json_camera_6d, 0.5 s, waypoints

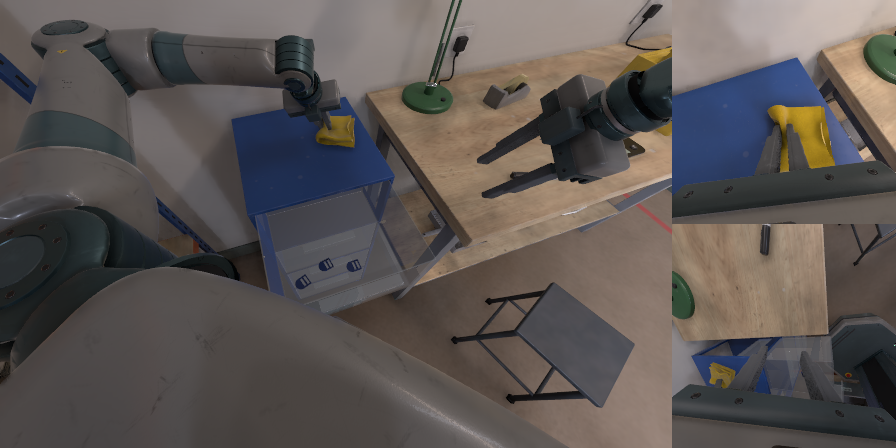R 291 -92 439, -23 23 95, -1 97 -23, 60. L -32 -293 684, 18 1 98, 98 -9 -17, 11. Camera 674, 0 -52 -86
{"right": {"position": [0.291, -0.092, 0.439], "rotation": [0.973, 0.067, 0.219, -0.014, 0.972, -0.235], "gripper": 0.060}, "left": {"position": [-0.032, -0.293, 0.684], "rotation": [-0.085, -0.996, 0.024, 0.981, -0.088, -0.175], "gripper": 0.011}}

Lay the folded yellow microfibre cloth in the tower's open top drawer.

{"right": {"position": [0.292, -0.092, 0.440], "rotation": [0.973, 0.067, 0.219, -0.014, 0.972, -0.235], "gripper": 0.060}, "left": {"position": [-0.026, -0.327, 0.630], "rotation": [-0.034, -0.987, 0.157, 0.992, -0.052, -0.116], "gripper": 0.005}}
